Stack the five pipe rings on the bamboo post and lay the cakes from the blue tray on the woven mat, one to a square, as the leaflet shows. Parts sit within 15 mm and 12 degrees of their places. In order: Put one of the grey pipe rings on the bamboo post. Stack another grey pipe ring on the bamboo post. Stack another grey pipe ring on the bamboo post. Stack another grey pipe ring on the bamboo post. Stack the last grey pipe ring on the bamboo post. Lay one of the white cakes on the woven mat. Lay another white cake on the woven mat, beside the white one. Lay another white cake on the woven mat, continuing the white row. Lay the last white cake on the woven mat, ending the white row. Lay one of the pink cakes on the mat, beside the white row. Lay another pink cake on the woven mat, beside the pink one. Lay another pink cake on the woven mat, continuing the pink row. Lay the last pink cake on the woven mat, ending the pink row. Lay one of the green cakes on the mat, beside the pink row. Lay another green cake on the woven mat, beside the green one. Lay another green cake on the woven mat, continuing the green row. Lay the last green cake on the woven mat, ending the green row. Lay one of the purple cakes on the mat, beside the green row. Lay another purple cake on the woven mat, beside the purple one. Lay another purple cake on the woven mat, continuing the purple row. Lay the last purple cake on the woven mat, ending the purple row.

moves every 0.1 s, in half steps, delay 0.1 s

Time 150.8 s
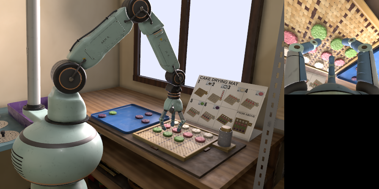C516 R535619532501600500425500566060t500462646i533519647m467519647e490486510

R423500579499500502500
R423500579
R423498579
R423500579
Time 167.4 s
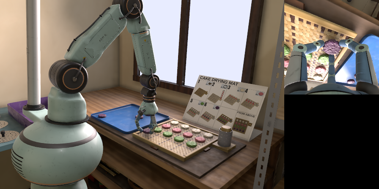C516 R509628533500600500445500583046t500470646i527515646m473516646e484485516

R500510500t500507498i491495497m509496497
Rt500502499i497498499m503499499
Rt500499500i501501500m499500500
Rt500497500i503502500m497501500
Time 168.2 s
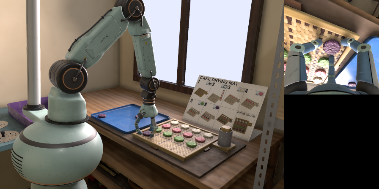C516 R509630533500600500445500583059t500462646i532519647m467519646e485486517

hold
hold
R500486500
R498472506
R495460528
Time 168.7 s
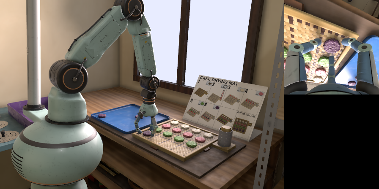C516 R509627533500600500445500583060t500462646i533519647m467519646e483483516

R491454555
R487466581
R485484597
R483496603
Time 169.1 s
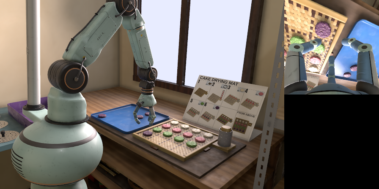C516 R507620549500600500445501583060t500462646i533519647m467519646e476481521

R484500606
R484502606
R484502606
R483504603
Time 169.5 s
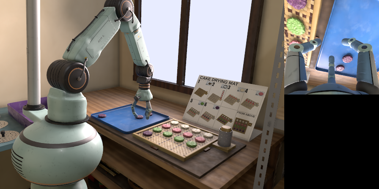C516 R503620570500600499445501583060t500462646i533519647m467519646e473485529

R483508603
R485514597
R486522585
R489522560
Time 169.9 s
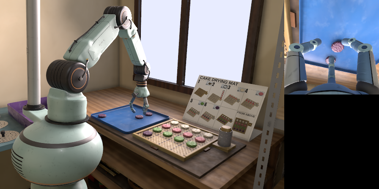C516 R499623594500600499445501583060t500462646i533519647m467519646e470497543

R494516536
R498508516
hold
hold
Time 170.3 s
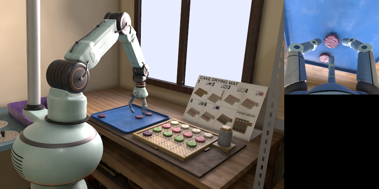C516 R499625599500600500445500583060t500462646i533519647m467519646e470500546

hold
hold
R499522497
R499540497
R501536498
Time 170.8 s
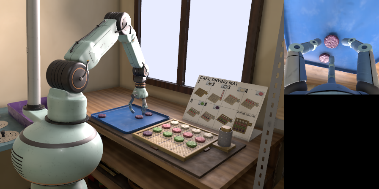C516 R498628598500600500445500583060t500462646i533519647m467519646e471503547

R501520498
hold
R500502500
hold
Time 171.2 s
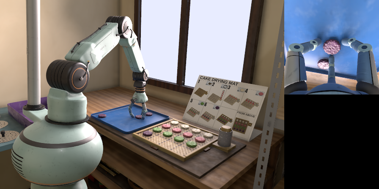C516 R499632598500600500445500583060t500462646i533519647m467519646e471504548

Rt500511500i490494500m510494500
hold
Rt500512500i490494500m510494500
Rt500501499i498499499m501500499
Rt500504498i494496497m506497497
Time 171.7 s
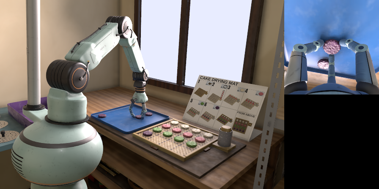C516 R499632598500600500445500583047t500469647i527516648m472516647e471504548

Rt500507497i489494495m510494496
R500492500t500509497i488493495m512493496
R500476500m511494496
R500462500
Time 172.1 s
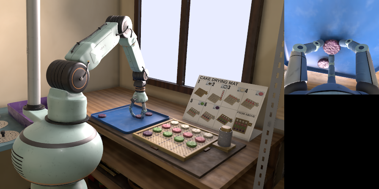C516 R499631598500600500445500583046t500469646i527515646m473515646e471504548

R500454500
R500460500
R500480500
hold
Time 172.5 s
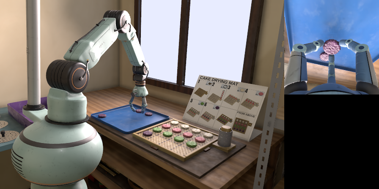C516 R499622598500600500445500583046t500469646i527515646m473515646e469498544

hold
R503500486
R508498469
R517496440
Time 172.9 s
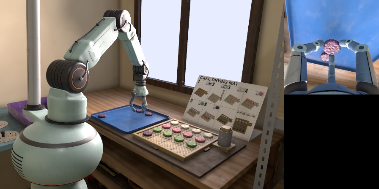C516 R499622595500600500445500583046t500469646i527515646m473515646e470496543

R524494417
R528496401
R530498396
R531498394
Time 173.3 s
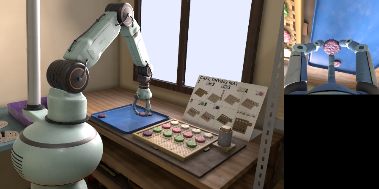C516 R505621574500600501445500583046t500469646i527515646m473515646e474489533

R531498394
R531500394
R531500394
R532498392
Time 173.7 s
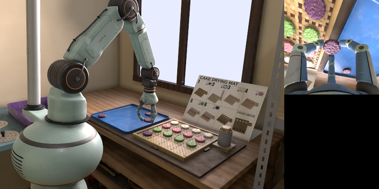C516 R512621551500600501445500583046t500469646i527515646m473515646e479484521

R531500394
R531504394
R529510400
R524522417
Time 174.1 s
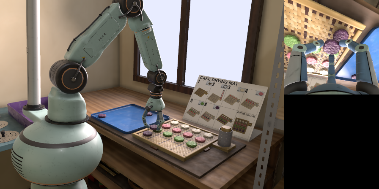C516 R519622528500600501445499583046t500469646i527515646m473515646e485482510

R517534440
R510534470
R503526493
R500516500
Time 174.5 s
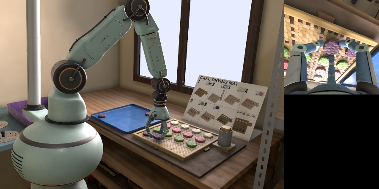C516 R522629519500600500445500583046t500469646i527515646m473515646e491486508

R498510499500500500500t500507498i492495498m508495498
Rt500502499i497498499m503498499
Rt500499500i501501500m499501500
Rt500497500i503502500m497502500
Rt500495500i504502500m496502500
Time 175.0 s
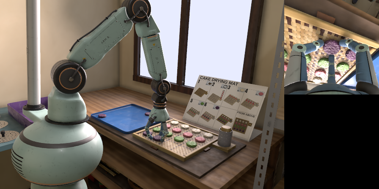C516 R521630519500600500445500583048t500468646i527516647m472516646e492487508

Rt500494500i505503500m495503500
Rt500496500m497502500
Ri502501500
hold
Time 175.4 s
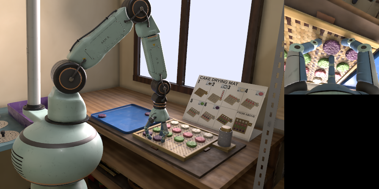C516 R521630519500600500445500583059t500462646i533519647m467519646e492487508

hold
R502486501
R500470506
R497456529500498500500
R495452556500496500500
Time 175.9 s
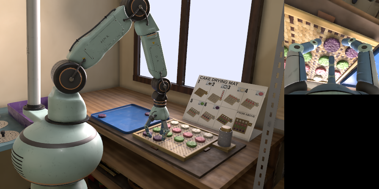C516 R521626521500600500444500583060t500462646i533519647m467519646e488483508

R493466583500494500500
R492486602499492502500
R492496608499490502500
R490500608502490501500
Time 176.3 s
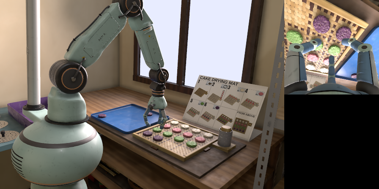C516 R520619537500600500441500581060t500462646i533519647m467519646e483482514

R490500608503488499500
R492500608502486501500
R492500608502484501500
R490502606502484501500
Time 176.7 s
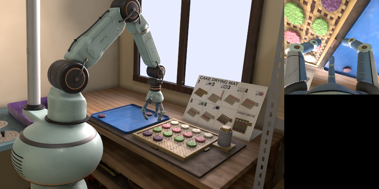C516 R518619561500600500434500575060t500462646i533519647m467519646e480488525

R490502608502486501500
R492502608502486501500
R491504610501486498500
R490508608501488498500
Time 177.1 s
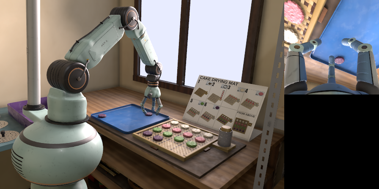C516 R516619588500600500425500566060t500462646i533519647m467519646e477499540

R491516600502490501500
R493522590502492501500
R496522565502494501500
R498518538503496499500
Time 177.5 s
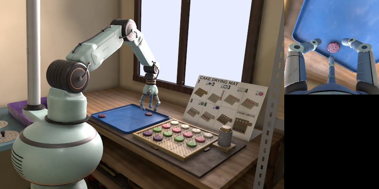C516 R514623609500600499420500560060t500462646i533519647m467519646e476512549

R499510514
R499502502
hold
hold
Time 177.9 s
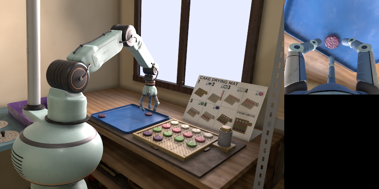C516 R513625612500600500420500559060t500462646i533519647m467519646e476514550

R500522500
R498540499
R498536499
R500520500
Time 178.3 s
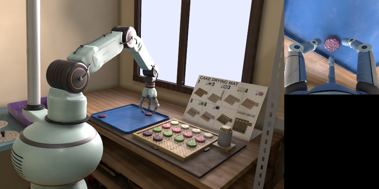C516 R513630612500600500420500559060t500462646i533519647m467519646e477517552

R500510500
hold
hold
Rt500506500i495497500m505497500
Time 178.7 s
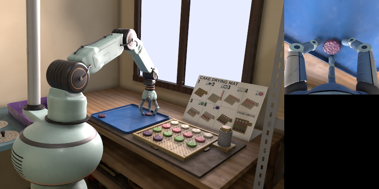C516 R513632612500600500420500559060t500462646i533519647m467519646e477518552

Rt500512500i490494500m510494500
Ri490494500m510494500
Rt500512500i489494500m510494500
Rt500502499i496498498m503498499
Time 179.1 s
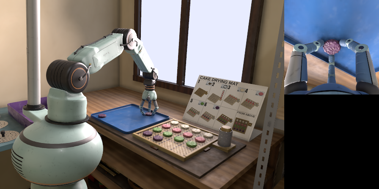C516 R513632612500600500420500559047t500469647i528516648m472516647e477518552

Rt500505497i492495496m507496496
Rt500508496i488492494m512493494
Ri488493495
R500498500t500509497m511494496
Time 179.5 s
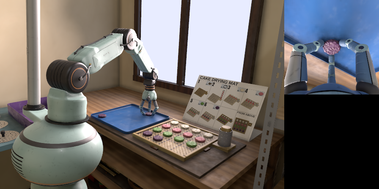C516 R513632612500600500420500559046t500469647i527515647m473516646e477518552

R500484500i489494496
R500468500
R500456500
R500454500
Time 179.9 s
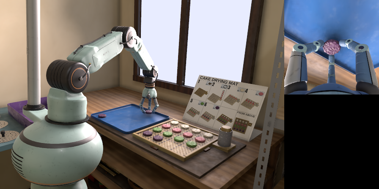C516 R513627612500600500420500559046t500469647i527515647m473516646e476516551

R499468502
R500490500
hold
hold
R501498486
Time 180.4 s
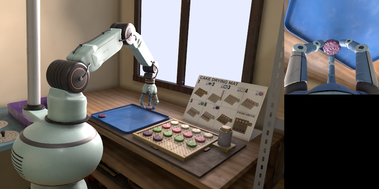C516 R513622612500600500420500559046t500469647i527515647m473516646e475512550

R506498468500502500500
R513496439500504500500
R517496414499506502500
R519496398499508502500
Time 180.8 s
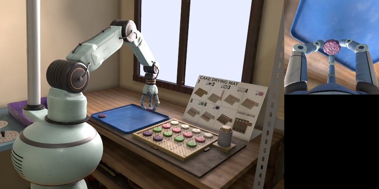C516 R515621602500600500421500561046t500469647i527515647m473516646e477504544

R522498390500510500500
R521498392498512499500
R522498390498512499500
R522498390498512499500
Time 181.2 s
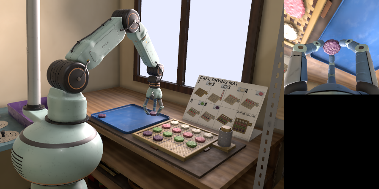C516 R520621578500600501426500567046t500469646i527515647m473516646e481494532

R520500390497514501500
R520500390499514502500
R522500390500514500500
R522498390498512499500
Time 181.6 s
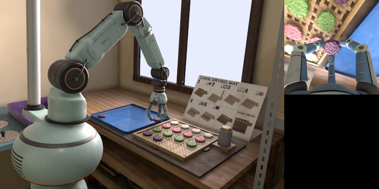C516 R524621557500600501432499573046t500469646i527515647m473516646e484489523

R521500392498512499500
R522500390498512499500
R522500390497510501500
R522502390497508501500
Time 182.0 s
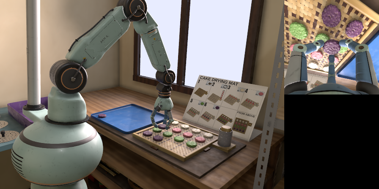C516 R529621529500600501440499580046t500469646i527515647m473516646e489485508

R520510396498508499500
R517522414
R512534438498502499500
R506534468498502499500
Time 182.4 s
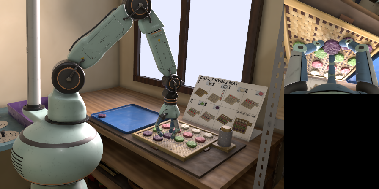C516 R533624510500600501444499583046t500469646i527515647m473516646e493485500

R501526492
R499516502m510493497
R499510502500500500500t500507498i492495497m508495498
Rt500502499i497498499m503498499
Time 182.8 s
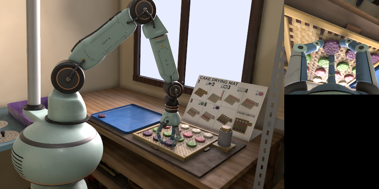C516 R534630506500600500444500583046t500469646i527516647m473515646e497489499

Rt500499500i501500500m499501500
Rt500497500i503501500m497502500
Rt500495500i504502500m496502500
Rt500493500i506503500m495503500
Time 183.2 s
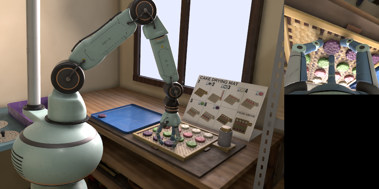C516 R534630506500600500444500583050t500467647i529516647m471517647e497489499

Rt500495500i505503500m495503500
Rt500498500i505503500m495503500
hold
Ri500501500
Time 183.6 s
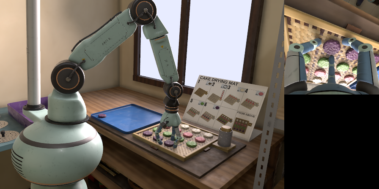C516 R534630506500600500444500583062t500462647i534519647m466520646e497489499

Ri499499500
Ri498499500
Ri498499500
R500498500i498499500m501500500
R500486500m501499500
R497472503m502499500
R479458522
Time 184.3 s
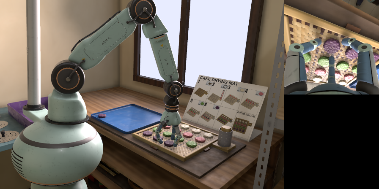C516 R533627506500600500444500583061t500462647i532519647m465520646e495487499

R459450544m502499500
R439464562
R426484574
R424496578
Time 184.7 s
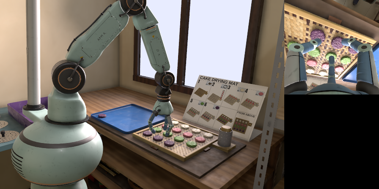C516 R523620517501600500444500583060t500462647i532519647m467519646e487481502

R424500578
R422500579
R423500579
R423500579
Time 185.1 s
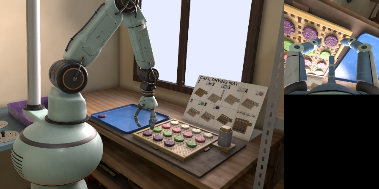C516 R506619534501600500444500583060t500462647i532519647m467519646e478478513

R421500581
R421500581
R423500579
R423500579
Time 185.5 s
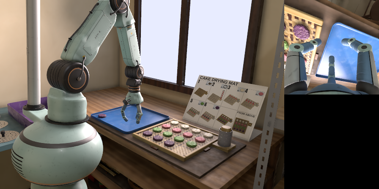C516 R487619554501600500445500583060t500462647i532519647m467519646e466478525

R423500579i501500500
R423502579
R423502581
R423500581
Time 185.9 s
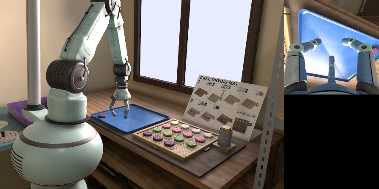C516 R472619569501600500444500583060t500462647i533519647m467519646e459479532

R422502579
R423504579
R426508578499500502500
R428516573
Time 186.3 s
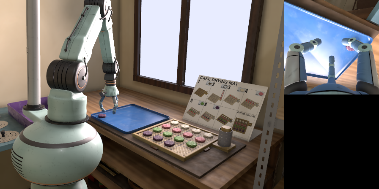C516 R455620587500600500445500583060t500462647i533519647m467519646e448483540

R436524565
R456524547
R474518528
R489510513
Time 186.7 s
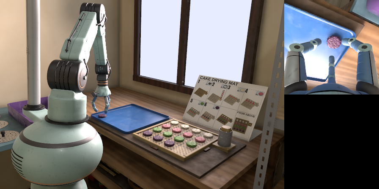C516 R443624599500600499445501583060t500462647i533519647m467519646e441491549

hold
hold
hold
R501522498
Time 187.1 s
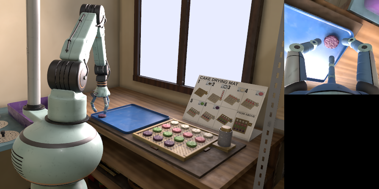C516 R442625600500600500445500583060t500462647i533519647m467519646e440492550

R501540498
R501536498
R500520500
R501508498
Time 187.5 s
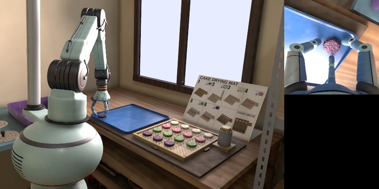C516 R442632600500600500445500583060t500462647i533519647m467519646e441496553

hold
R500502500
Rt500506500i494497500m505497500
R500500500t500512500i489494500m510494500
Rt500512500m510494500
